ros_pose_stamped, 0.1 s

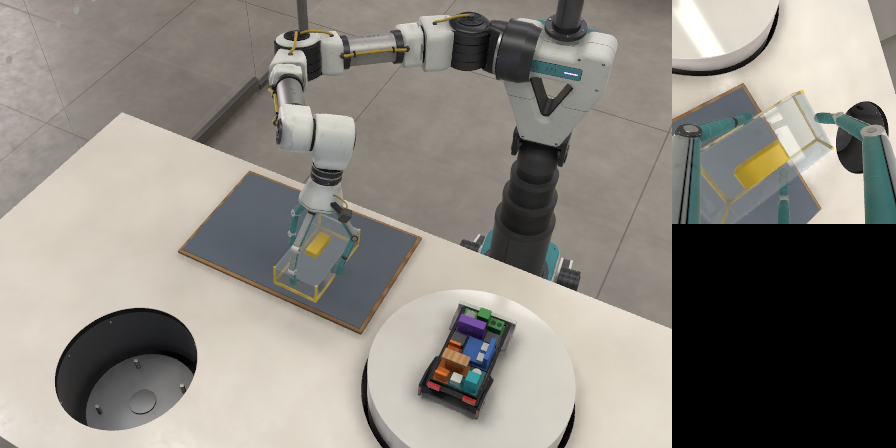R 643 -346 155, 34 -8 -94, 37 -91 21, 109, tips 0 -61 200, 51 29 200, -54 31 199. Base. Camera 1506 116 1374, -61 -28 -75, -39 92 -3
pose: {position: {x: 0.6428, y: -0.3461, z: 0.1547}, orientation: {x: 0.963, y: 0.204, z: 0.162, w: 0.075}}
gripper: {position: 0.1085}
thumb: {thumb_x: 0.0000, thumb_y: -0.0610, thumb_z: 0.1996}
index: {index_x: 0.0510, index_y: 0.0294, index_z: 0.1996}
middle: {middle_x: -0.0540, middle_y: 0.0307, middle_z: 0.1993}
base: {forward: 0.0000, left: 0.0000, turn_left: 0.000}

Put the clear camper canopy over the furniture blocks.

pose: {position: {x: 0.6591, y: -0.2827, z: 0.1642}, orientation: {x: 0.963, y: 0.204, z: 0.169, w: 0.056}}
gripper: {position: 0.0937}
thumb: {thumb_x: 0.0000, thumb_y: -0.0553, thumb_z: 0.1998}
index: {index_x: 0.0462, index_y: 0.0272, index_z: 0.1996}
middle: {middle_x: -0.0453, middle_y: 0.0246, middle_z: 0.1993}
base: {forward: 0.0000, left: 0.0001, turn_left: 0.000}
